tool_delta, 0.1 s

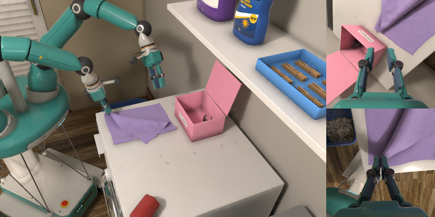R -236 766 892, 25 97 7, 30 0 -96, 2. L -14 667 936, 29 80 -52, -60 58 56, 28. Camera 1665, 0 65 76, 100 0 0

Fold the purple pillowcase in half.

R494491516501500498498 L500500500
